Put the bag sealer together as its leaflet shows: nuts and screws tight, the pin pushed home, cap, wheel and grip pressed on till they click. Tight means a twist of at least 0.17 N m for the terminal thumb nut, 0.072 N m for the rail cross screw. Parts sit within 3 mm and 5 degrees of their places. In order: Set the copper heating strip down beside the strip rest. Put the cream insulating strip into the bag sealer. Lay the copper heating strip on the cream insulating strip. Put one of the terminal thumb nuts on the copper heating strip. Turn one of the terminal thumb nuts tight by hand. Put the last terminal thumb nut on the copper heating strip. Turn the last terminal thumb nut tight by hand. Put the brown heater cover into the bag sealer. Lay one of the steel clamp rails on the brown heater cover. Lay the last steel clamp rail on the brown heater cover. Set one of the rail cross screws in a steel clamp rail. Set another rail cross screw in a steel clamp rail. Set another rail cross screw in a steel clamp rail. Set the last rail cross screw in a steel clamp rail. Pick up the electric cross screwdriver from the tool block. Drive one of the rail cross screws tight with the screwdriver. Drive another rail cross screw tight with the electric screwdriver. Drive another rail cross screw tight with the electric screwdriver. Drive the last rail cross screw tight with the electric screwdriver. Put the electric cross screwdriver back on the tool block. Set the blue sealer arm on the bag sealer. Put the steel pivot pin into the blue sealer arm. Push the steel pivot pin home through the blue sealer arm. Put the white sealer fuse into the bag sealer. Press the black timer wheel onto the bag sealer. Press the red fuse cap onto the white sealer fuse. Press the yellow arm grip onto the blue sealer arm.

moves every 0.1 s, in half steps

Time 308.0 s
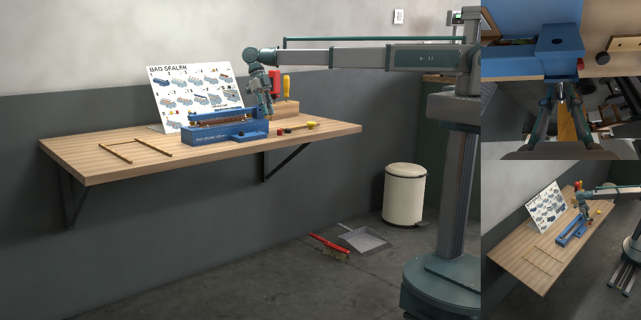C516 R527575692525590463582500557015e537524707

hold
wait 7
R499502503
R496502506
R494502508
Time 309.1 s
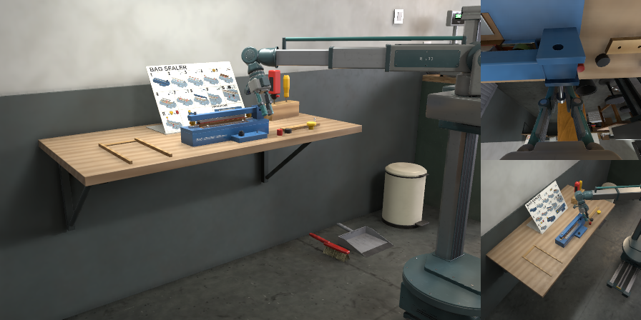C516 R526576692525590464582500557015e536524707

R494500508
R494500508
R494500508
R494500508
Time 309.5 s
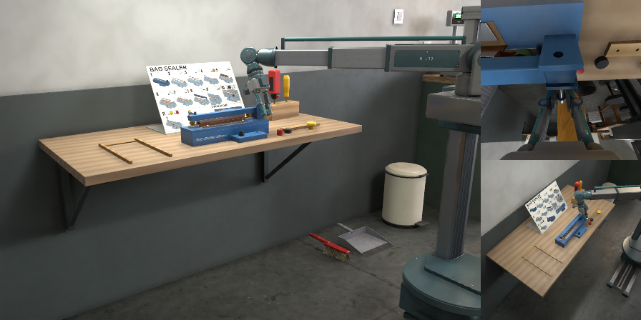C516 R525576694525590464582500557015e535524709

R494500508
R494500508
R494500508
hold
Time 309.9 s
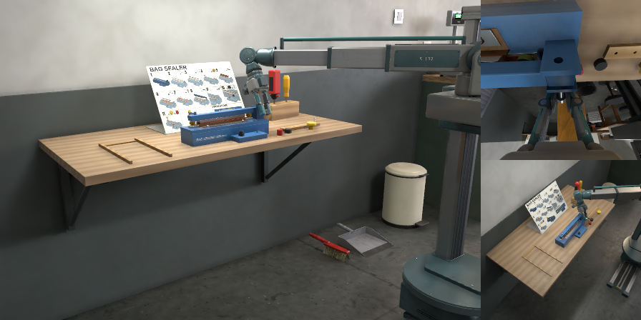C516 R524576695525590464582500557015e534524710

R497500503497500499500
hold
hold
R500500500500500500500
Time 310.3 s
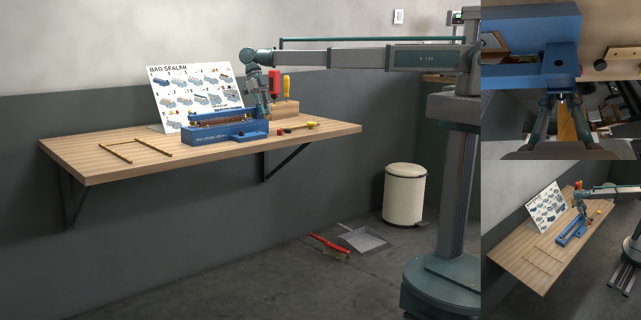C516 R524576695526589463582500557015e534525711

hold
R499500503
R498500505
R494500508
R491500512
R491500510
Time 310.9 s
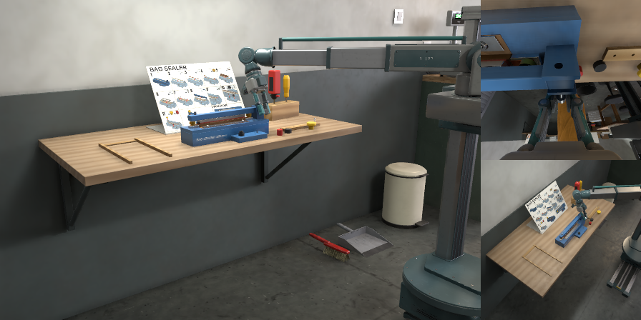C516 R523576696526589463582500557015e533524712

hold
hold
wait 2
R498502501500498500515
R498502501500498500512
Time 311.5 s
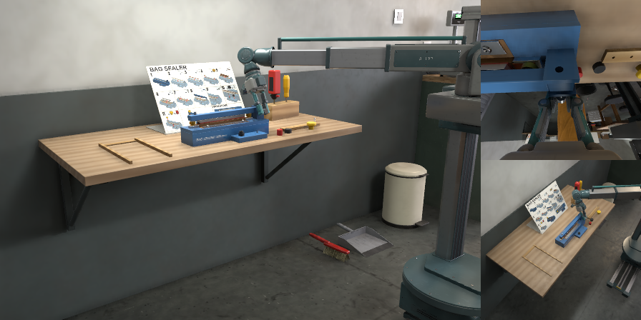C516 R523576697526589463582500557015e532525712

hold
R500500500500500500500
hold
hold
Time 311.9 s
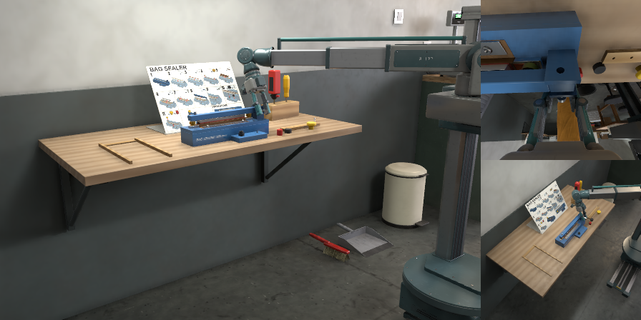C516 R523576697526589463582500557027e532525712

R501500497506500504500
R504498494517500513500
R509496488528500520500
R512494485534500524500
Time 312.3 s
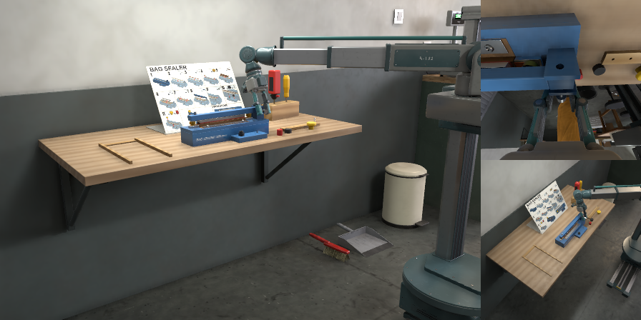C516 R523576697521593469582500557027e535523708

R511494483536500525500
R512494485537500527500
R510494486535500526500
R511496488529500522500
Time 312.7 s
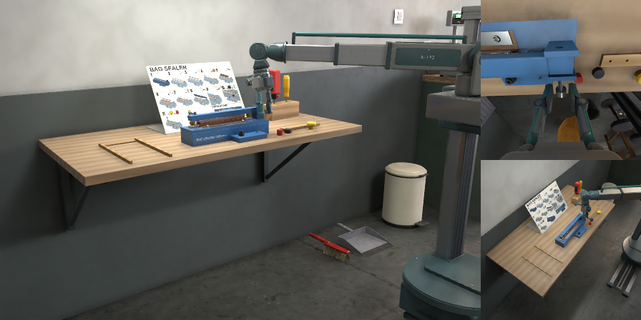C516 R525575694507599489582500557027e545519696

R507498491522500515500
R504498494515500512500
hold
R500498500505500502500
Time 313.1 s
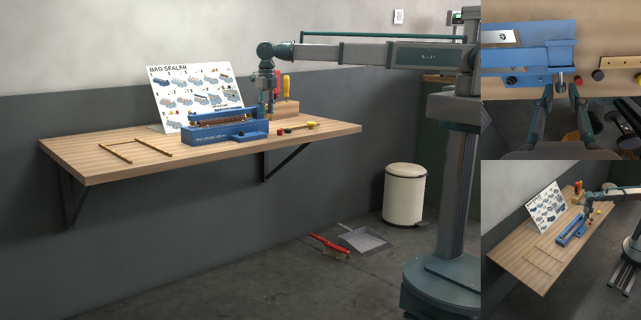C516 R526575693500600499582501557027e551518690

R500500500
hold
hold
hold
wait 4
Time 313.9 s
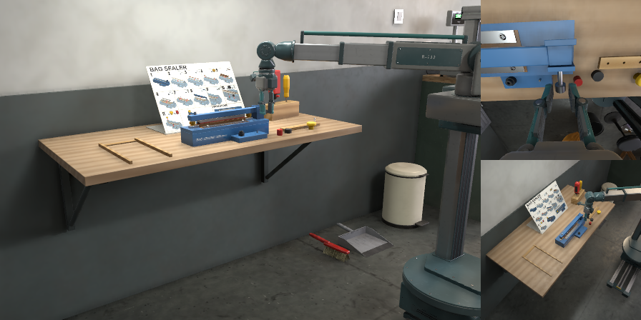C516 R526575693500600500582500557027e551518689

R500500500500500500481
hold
hold
hold
